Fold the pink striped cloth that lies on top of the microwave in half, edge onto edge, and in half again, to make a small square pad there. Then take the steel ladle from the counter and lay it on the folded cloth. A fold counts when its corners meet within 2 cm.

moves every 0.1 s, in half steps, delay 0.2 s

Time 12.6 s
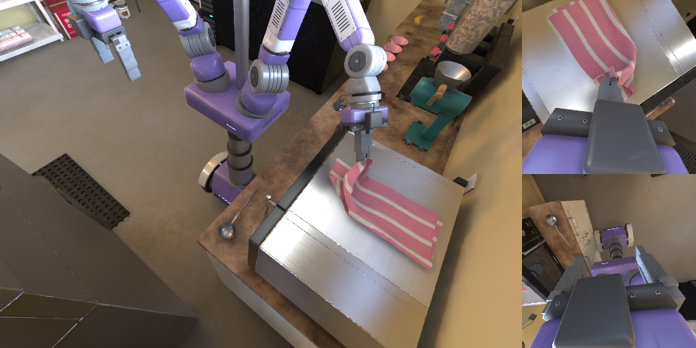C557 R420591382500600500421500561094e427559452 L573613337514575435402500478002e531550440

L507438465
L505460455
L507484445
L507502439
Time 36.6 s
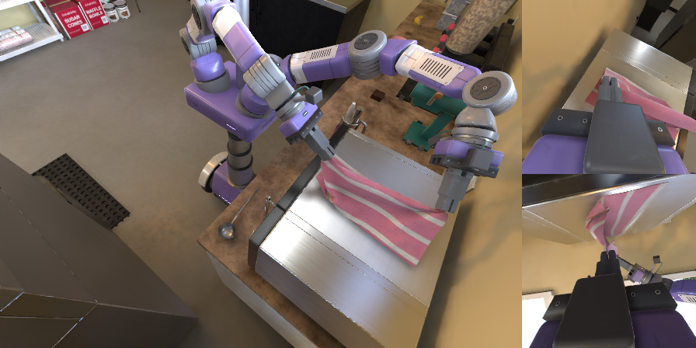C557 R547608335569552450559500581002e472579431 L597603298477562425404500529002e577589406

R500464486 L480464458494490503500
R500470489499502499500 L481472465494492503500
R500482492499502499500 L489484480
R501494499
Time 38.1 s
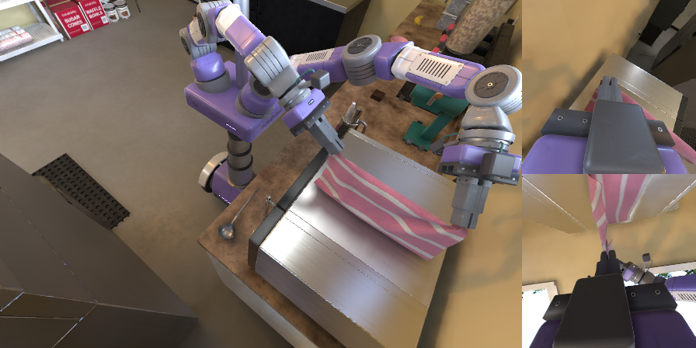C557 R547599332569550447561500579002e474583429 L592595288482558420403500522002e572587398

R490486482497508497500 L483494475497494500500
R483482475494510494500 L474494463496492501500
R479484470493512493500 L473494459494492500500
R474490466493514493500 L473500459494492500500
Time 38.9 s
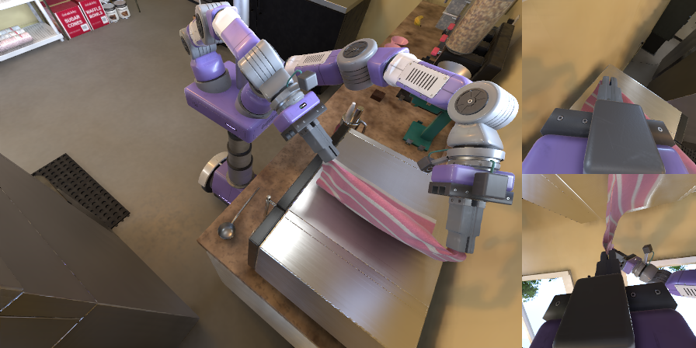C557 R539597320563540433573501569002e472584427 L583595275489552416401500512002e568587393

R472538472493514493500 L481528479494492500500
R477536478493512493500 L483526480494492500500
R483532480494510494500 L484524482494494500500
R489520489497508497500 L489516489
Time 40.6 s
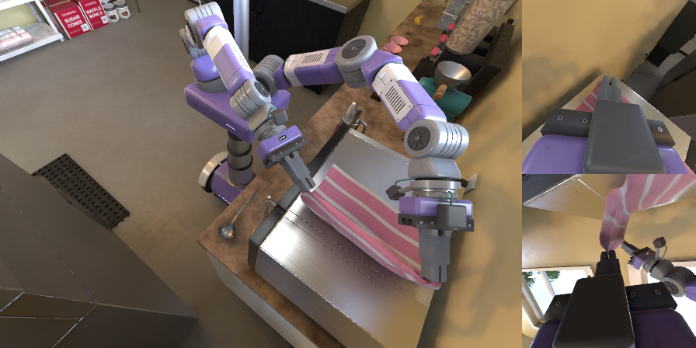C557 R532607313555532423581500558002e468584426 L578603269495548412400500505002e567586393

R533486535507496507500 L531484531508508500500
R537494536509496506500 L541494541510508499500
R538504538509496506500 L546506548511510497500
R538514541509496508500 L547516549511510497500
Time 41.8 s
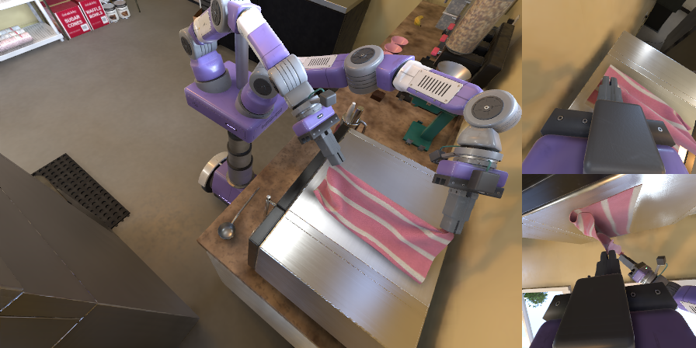C557 R553615334557553437574500567002e483580437 L601612293481567428403500526002e575594397

L503506503501500499500
hold
hold
hold
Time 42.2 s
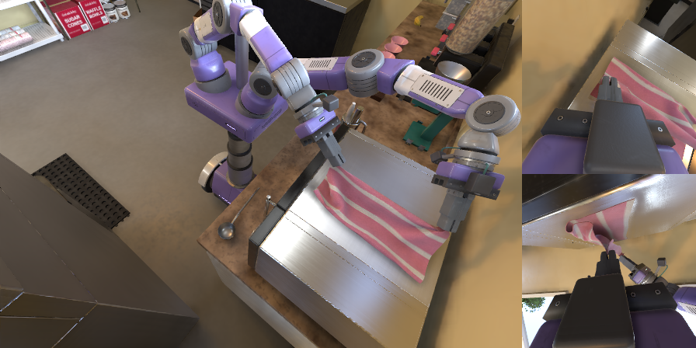C557 R554617336557554438574500568002e484581437 L602615294480569430404500527002e576595397

R501500501 L500500500
hold
hold
hold
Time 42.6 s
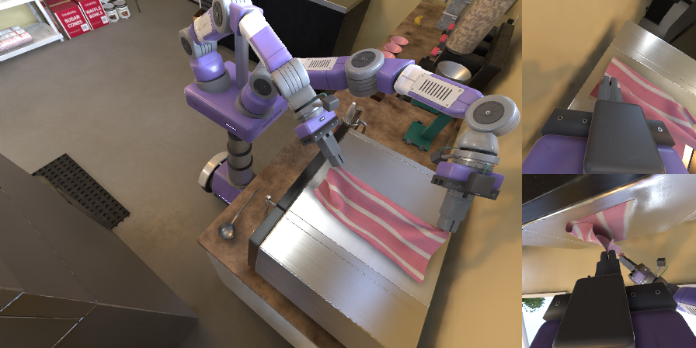C557 R554617336557554438574500568002e484581437 L602615294481569430404500527002e576595397

R491488492496502499500 L493486490497498500500
R483476483494504497500 L484472482494496500500
R477468478494506494500 L476462476493494501500
R474462475493506493500 L472458472493494501500
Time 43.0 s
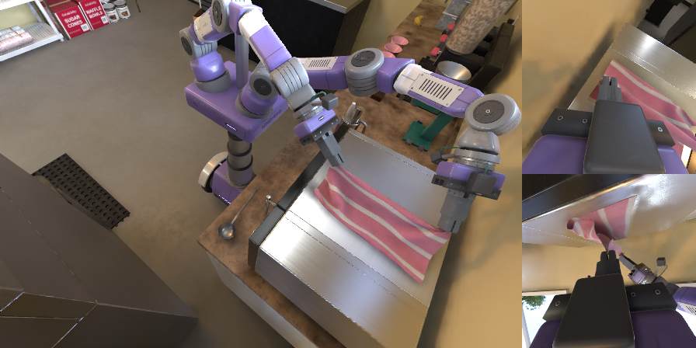C557 R553614334557552436575500567002e483580437 L601612292482567428403500525002e575594396

R472456472491506494500 L470454468492492500500
R471454469491506494500 L464450462490492501500
R469450469490506493500 L460448458489492503500
R464454465490506493500 L456452454490492501500
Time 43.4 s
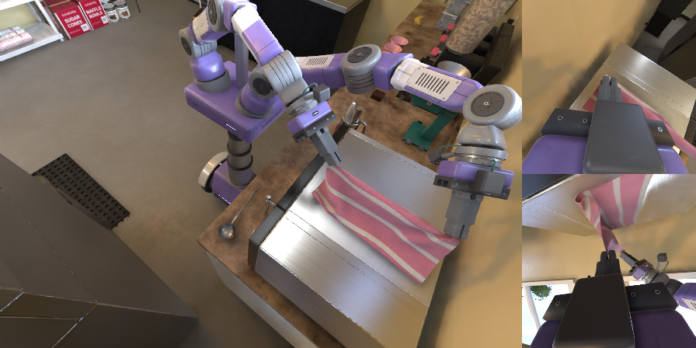C557 R547605328556546431578501563002e480579435 L594601285485562423402501520002e571590393

R463472464490506493500 L457472452490490501500
R462498459491508492500 L457496452490490501500
R463524461491508492500 L463524458489492500500
R464544462490506493500 L467540462489492500500
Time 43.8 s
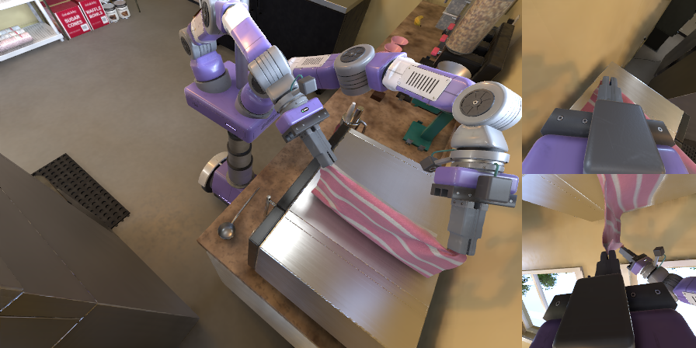C557 R539599320555537425581500559002e476580432 L584595275490556418401500513002e566588389

R467546465490506493500 L470546468490492501500
R469544469491506494500 L472542472492494503500
R473540473493504496500 L477538475493494501500
R479532479493504496500 L481530479494494500500
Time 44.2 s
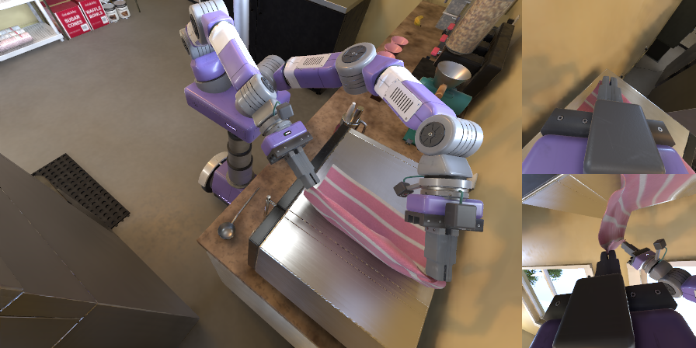C557 R531609312552529420584500555002e467584426 L577605267494550413400500507002e567589391

R489516489 L489516489
R497504497
R501500501
hold
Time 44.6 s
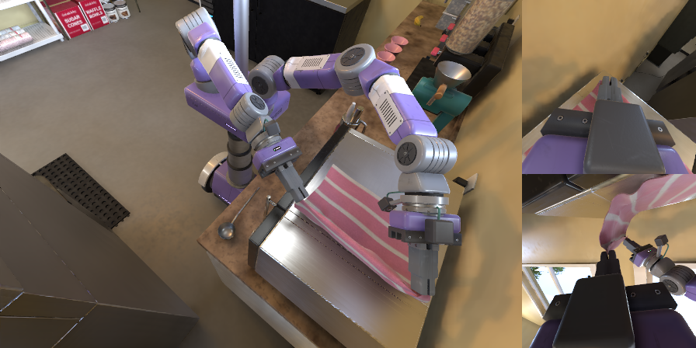C557 R528613309552526418585500553002e462587422 L574609264496547412400500505002e567589390

hold
R506492506504498501500 L509492506503502500500
R516482513506496503500 L517480514506504500500
R521474518506496506500 L524472521506506500500
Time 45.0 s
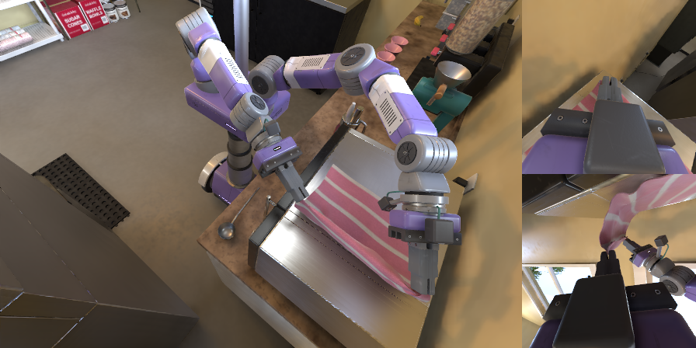C557 R529612309552528419584500554002e463587422 L575607265495549413400500506002e567589390

R521474521507496507500 L528470522507506499500
R524472524509494506500 L530468527510506499500
R527474527510494507500 L530468532510508499500
R529484531510494507500 L533478535510508499500
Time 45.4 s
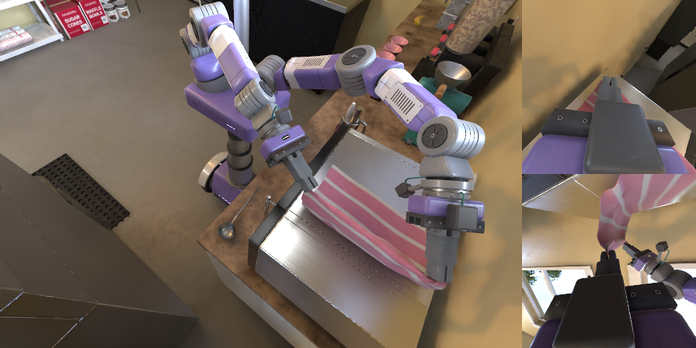C557 R534607314554533423582500557002e471584427 L581601270492553416401501510002e567589389

R531498534510494507500 L534494537510508499500
R530516529510494507500 L534516537510508499500
R528532528510494507500 L534534534510508499500
R527540527509494508500 L531542531510510499500
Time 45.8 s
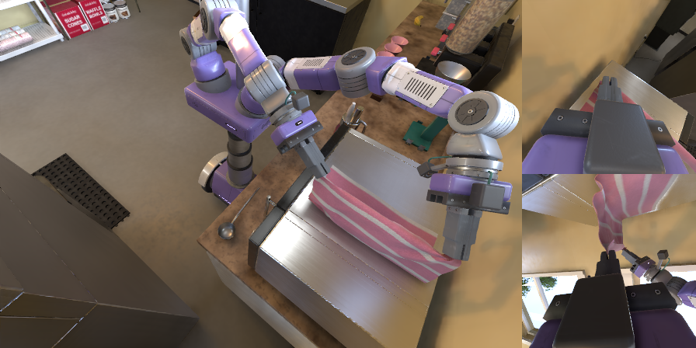C557 R540606321555542428579500561002e477582431 L588600278487560421401501517002e568591389

R526538525509492508500 L527544529510508499500
R523534522510494507500 L524540527510508499500
R520528520509494506500 L523534525507508499500
R517524517507494504500 L519530521507506499500
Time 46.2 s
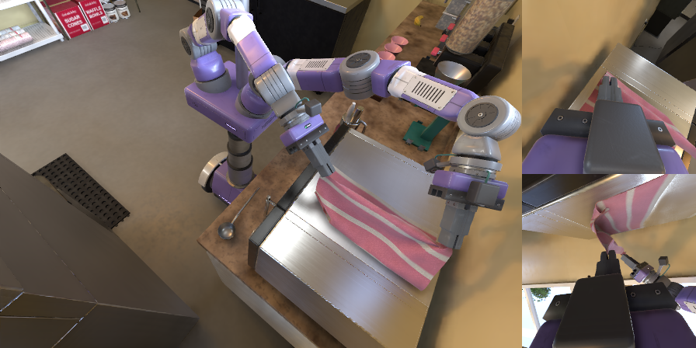C557 R546614326556550434576501565002e480583432 L594609285483565426403500523002e571594391

R513520515506496503500 L516524518507504499500
R507512510503498503500 L507514510
hold
L500500500
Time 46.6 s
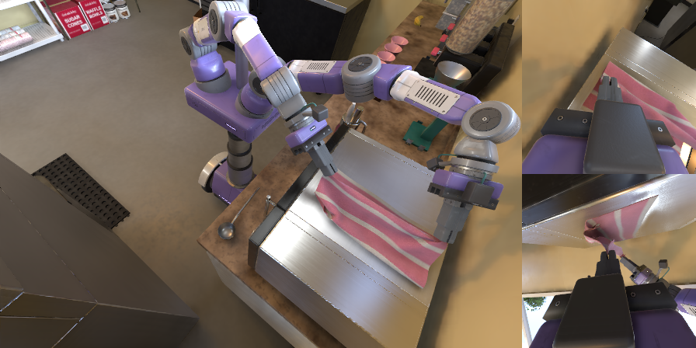C557 R549619329557554438574500567002e482584433 L598614289481569430404500527002e573596392

hold
L500500500
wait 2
L500500500500502500500
R500498500 L499498499
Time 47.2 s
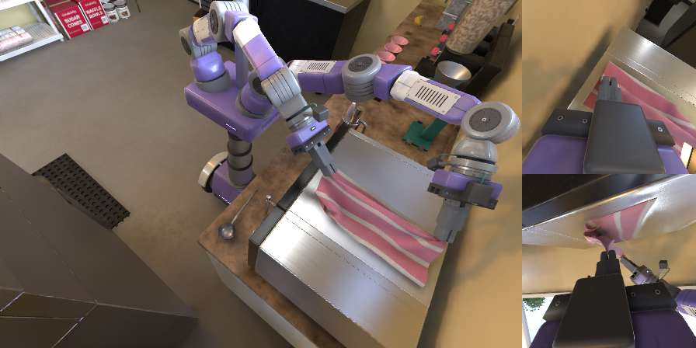C557 R549619329557554438574500567002e482584433 L598614289481569430404500527002e573596392

R497484494499502499500 L493488493499498501500
R491468489496504496500 L487474485496494501500
R484456485494504494500 L480462478493494501500
R480448483493506496500 L474458472492494500500
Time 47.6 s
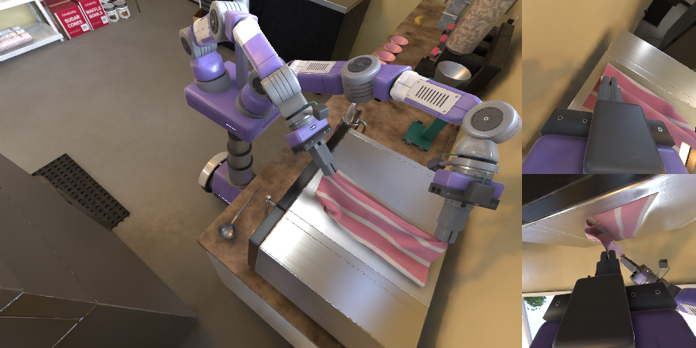C557 R548615328556553436575500566002e482584433 L596611287481567429403500525002e572595391

R480442480491506494500 L471452466492492500500
R480434478490506493500 L469446463490492501500
R474442472490508493500 L464452459490492501500
R471458469491508494500 L463464458490490501500
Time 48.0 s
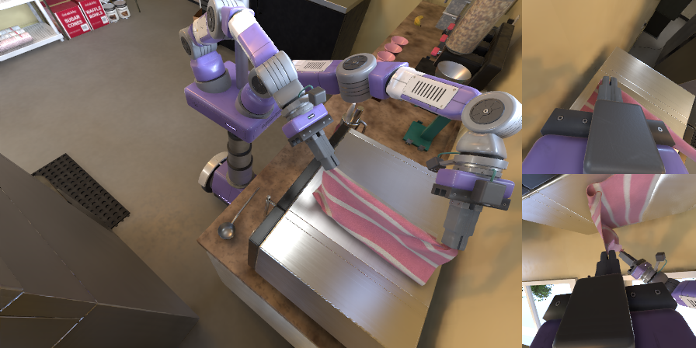C557 R544602324556546431578501563002e480583432 L590601280484562423402500520002e566592386

R466492463493508493500 L466492458489490500500
R464526459491508492500 L469520463489492500500
R463546458490508493500 L474534469489492503500e519492524
R464554462490506493500 L477538472489492503500e513492518
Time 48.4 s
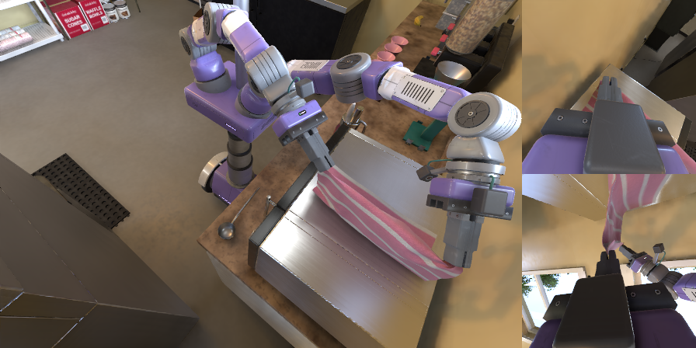C557 R536600316553539425581500558002e476585429 L582598271490556418401501513002e564591386

R466554466491506494500 L480536478490492501500e511496514
R472546472491506494500 L481530482493492501500e509498508
R479538476493506496500 L486522486493494501500e504498504
R483532480496504496500 L490518487494494500500
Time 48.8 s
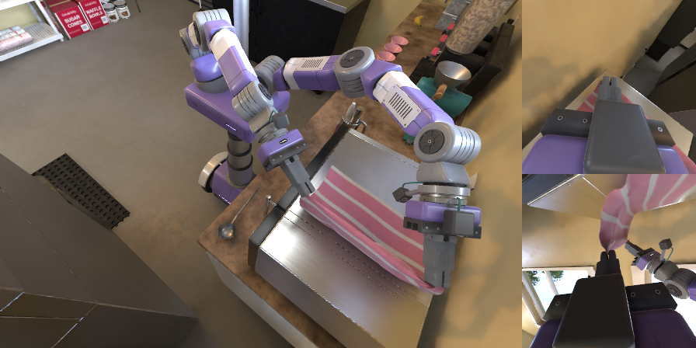C557 R528612307551530419585500553002e469588424 L577606265494549413400500507002e567590389

R490520490497502497500 L494510492497496500500
R494506494 L496502496
hold
R501500501
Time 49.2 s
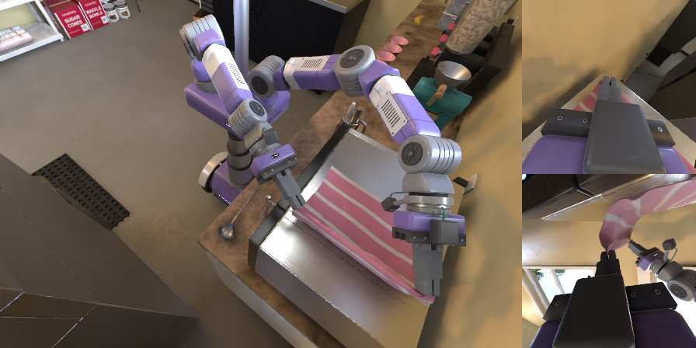C557 R526615305550527418585500552002e465591421 L575609264496548412400500505002e566589389

hold
hold
R509500508503498503500 L509490508503502500500
R519496515506498503500 L519480518506506500500
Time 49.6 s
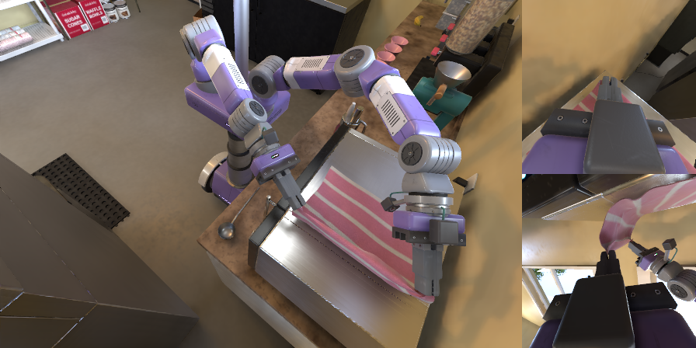C557 R527616305550528418585500552002e466591421 L576609264496548412400500505002e566589389

R524490518507498504500 L526474525507506499500
R524486521509496506500 L527472527508508497500
R524480524510494507500 L526468531510510499500
R523474525511496508500 L527470535511510500500
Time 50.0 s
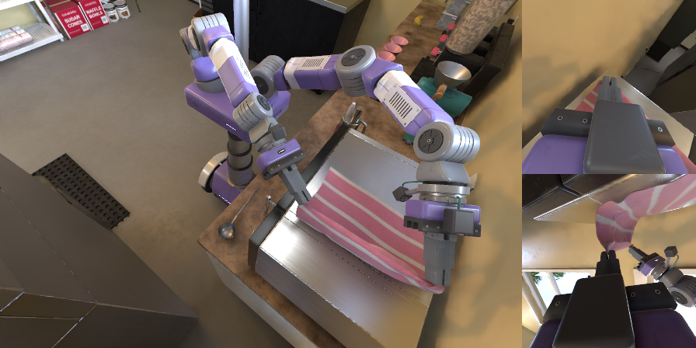C557 R531614309551534421584500554002e472589424 L581603269492552415400501510002e567590389

R524482527511496508500 L533484538513510498500
R526496528511494508500 L536506538511510497500
R524514524510494507500 L533526535511508497500
R524524524510496507500 L530538532513508498500
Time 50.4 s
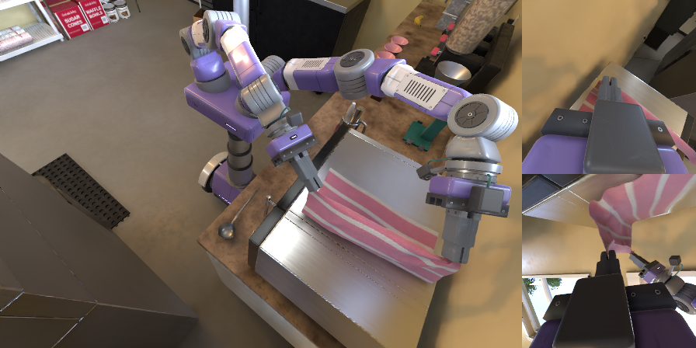C557 R537610316552544427581501558002e478588427 L588601278486560421402501518002e566591387

R523528525510496507500 L526538531510510499500
R521528524509496506500 L523536528510508499500
R519528521509496506500 L520530525510506499500
R514522517507496504500 L516526518507506499500
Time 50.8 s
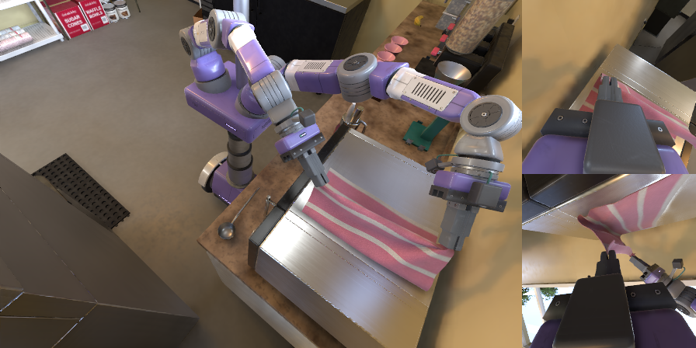C557 R542617321552552432579500561002e481588429 L594609285482567428403500525002e569594389

R509512508 L509516511
R503502503501498501500
hold
hold
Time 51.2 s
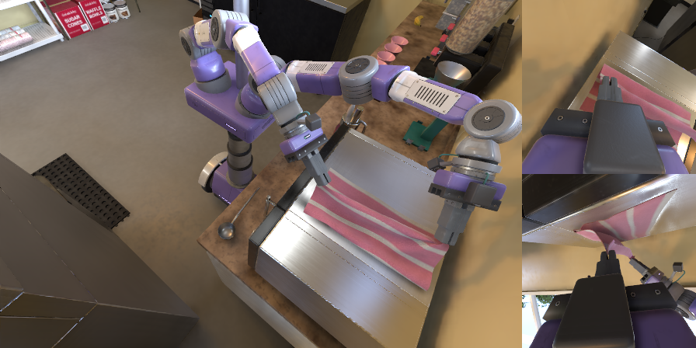C557 R544619323552554434578500562002e482589430 L596612287480568430404500527002e571595389

hold
L501500499
hold
R500500500
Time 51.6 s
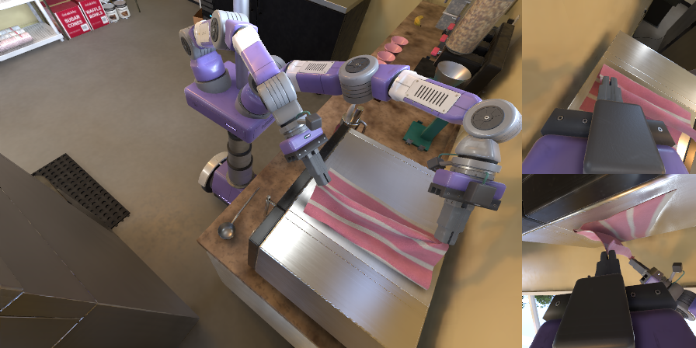C557 R544619323552555434578500562002e482589429 L596611287481568429404500527002e570595389

hold
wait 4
R503486500 L506498503501502501500
R507474501 L509498506
R510474504 L513502507
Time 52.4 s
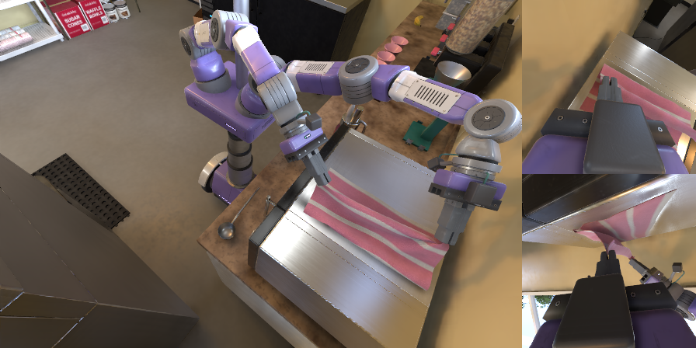C557 R544618323552555434578500562002e482589429 L596611287480568430404500527002e569596387

R513482510501498501500 L517506511
R514500517 L517516517500502500500
R519518521500498500500 L517526522
R521528527500498500500 L517530525500502500500
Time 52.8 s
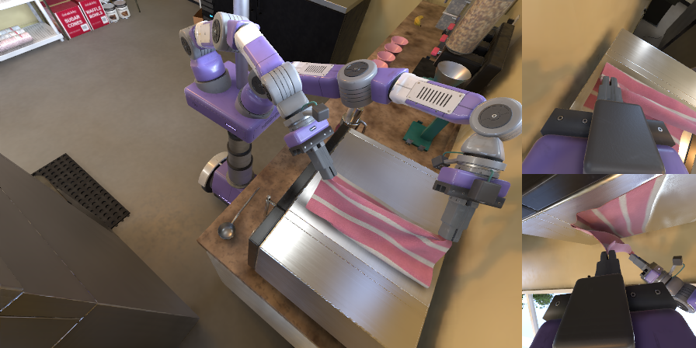C557 R547615325553555435578500563002e484589430 L600614290479569430404499528002e571597389

R519532527 L517532525500502500500
R517530522501498501500 L516530521500504500500
R514524517 L516526518
R513520515 L513522515
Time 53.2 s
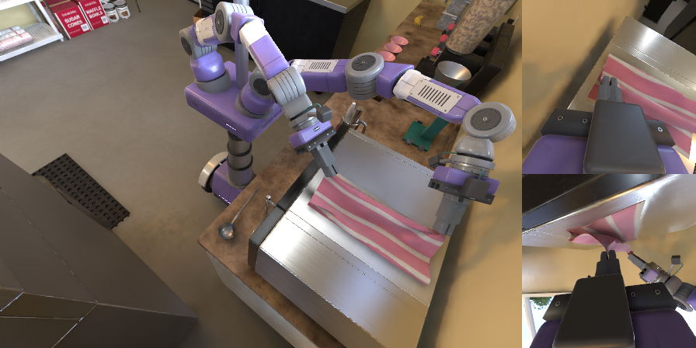C557 R551621331553556436577500564002e486585434 L604620295478569431405500530002e578598397

R510514513500498500500 L509518514
R504506507 L506510508
hold
hold
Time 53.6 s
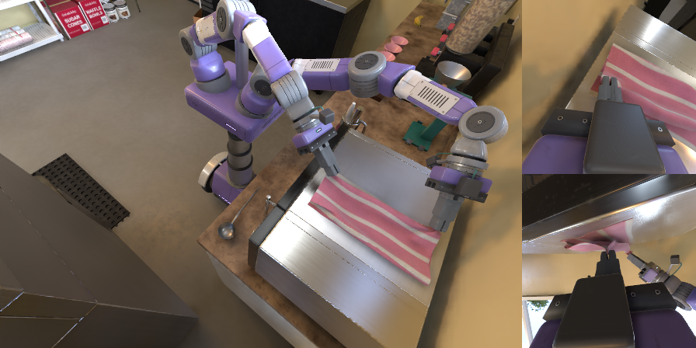C557 R553624333554556437576500565002e486584436 L606624298478568431405500530002e580599401

hold
hold
R501502501510506490500 L500502503
R501506501520512480500 L501506504
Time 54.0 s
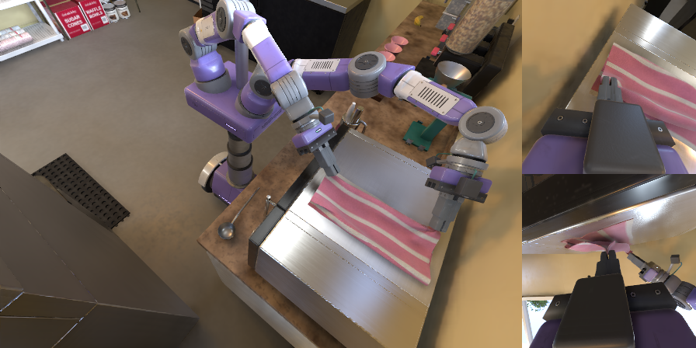C557 R553624333554556437576500565002e486584436 L605624298478569431405499530002e580599401

R500506500521512476500 L501508504
R500506503521512476500 L501508504
R500506503521512476500 L503508506
R501508504521512476500 L504510504
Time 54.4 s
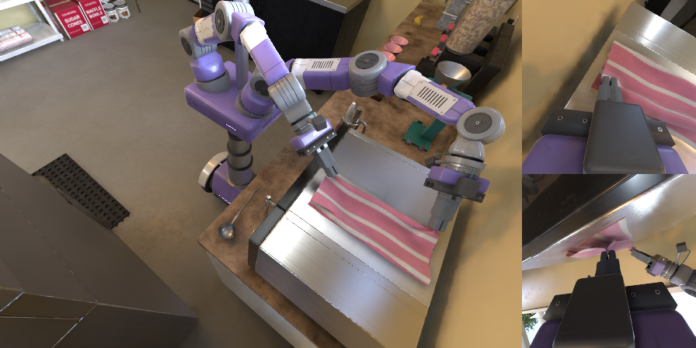C557 R553625333558556441580474554002e485585434 L606625299478569431405500530002e581599402

R501510504521514476500 L504512504
R501508504521514476500 L503512503
R500510503522512477500 L503510503
R499510501521512479500 L501512504
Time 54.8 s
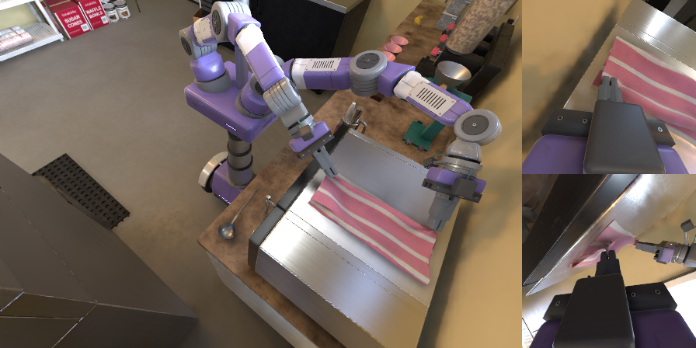C557 R553627334562554443578454542002e483584433 L607628299478569431405499530002e582600404

R501512501515510481500 L500512503
R501510501510506487500 L501510501
R499506501506502494500 L500506500
L500502500
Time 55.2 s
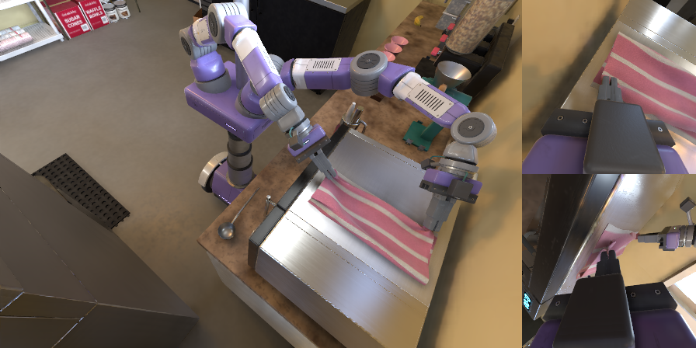C557 R553630334565552445574439529002e481585431 L607630300478569431405499530002e583601405

hold
hold
R500496500500500500516 L500500500500500500524
R501494499
R501494499 L500498500
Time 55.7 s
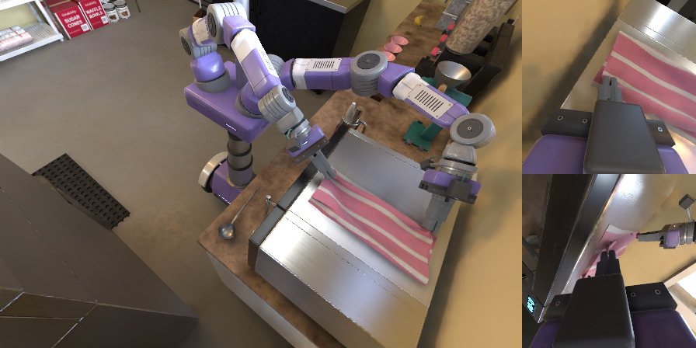C557 R553629334566553446573439529002e480585431 L607630300478569431405499530002e583601405

R499494501 L501492501
R490486510 L501480507
R480478517500500500516 L500470511500500500540
R472474523496498501500 L496464516503496500540
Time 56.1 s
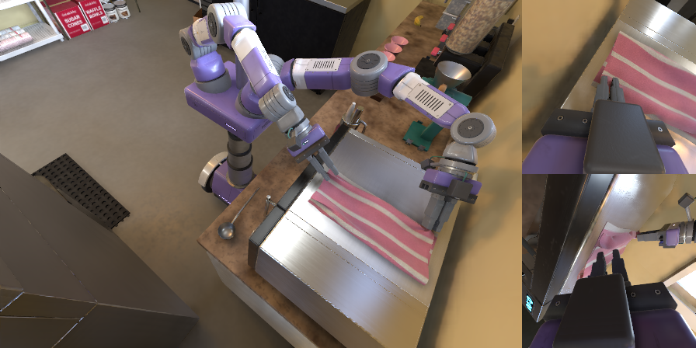C557 R553627335566553446573439529018e480583432 L607628300478569431405499530026e583600405

R471478527492494506500 L493466516507490501530
R475484526483488511500 L489476511513484504500
R482490519476484516500 L489488509518476504500
R485494516475482517500 L487494507521472504500
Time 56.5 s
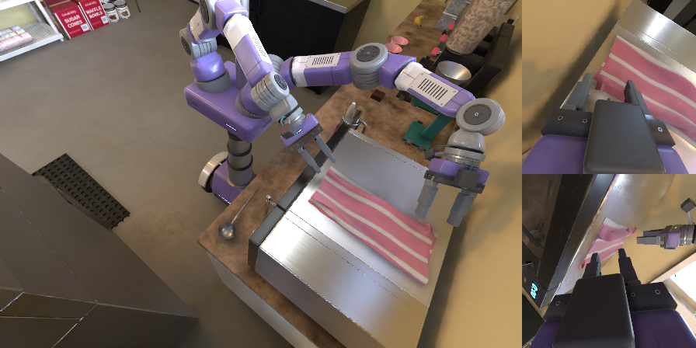C557 R547623340566552445574442535034e473574436 L606622303481571432403498525070e580594407

R482496516475482517500 L487494507521472507500
R480494520475482517500 L483494509521474507500
R482494521475482517500 L480496509521474504500
R482496519475482517500 L479496507521474504500
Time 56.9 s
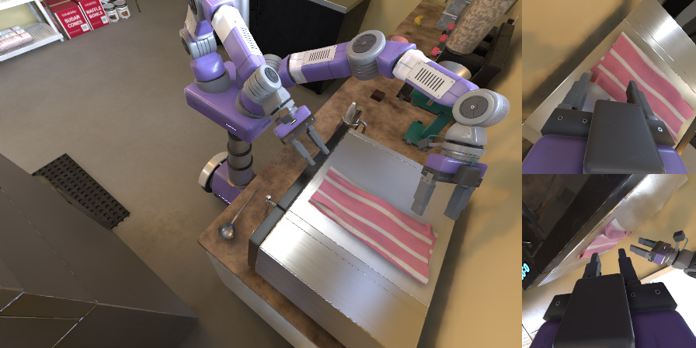C557 R543621344567549444574461554034e464570437 L603620305490580441401491503070e575586405

R482496519473482516500 L477498506520474506500
R482496519473482516500 L476498507520474506500
R480494520473482519500 L472500509523474505500
R482496521473482519500 L469502509523472505500
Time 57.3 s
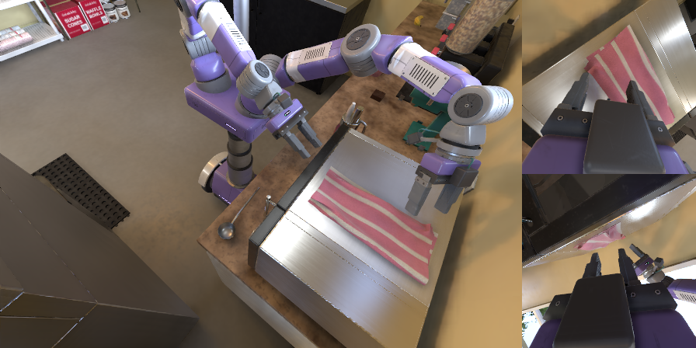C557 R539620348568546443569483570034e453568436 L598620307498589454402488482070e569582400

R483496520475482517500 L468504507520472506500
R482496519475482517500 L465504507520474506500
R482496521475480517500 L462506507521474504500
R480496520475482517500 L463508506521474504500
